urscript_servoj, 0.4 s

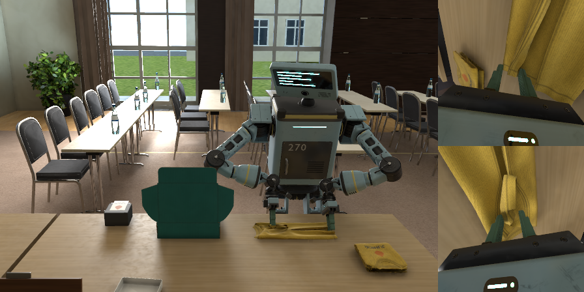R joints 68 50 -106 131 13 -78 7, 330 -198 39, 49 0 -87, 87 1 49, 33. L joints 79 23 -119 119 13 -86 27, 370 81 35, 63 -1 -77, -77 -1 -63, 33. Torso joints 496. Base. Camera 2015 -467 941, -96 0 -29, 0 100 1
servoj([1.1851, 0.8790, -1.8557, 2.2911, 0.2282, -1.3571, 0.1215]) # right
rq_move(179) # right
servoj([1.3743, 0.4050, -2.0746, 2.0683, 0.2241, -1.4941, 0.4652]) # left
rq_move(179) # left
set_torso([0.496])
set_base([0.000, 0.000, 0.0000])

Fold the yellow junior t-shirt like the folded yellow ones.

servoj([1.1909, 0.8968, -1.8509, 2.3644, 0.2463, -1.4122, 0.1237]) # right
servoj([1.3954, 0.4020, -2.0692, 2.1430, 0.2663, -1.5605, 0.4787]) # left
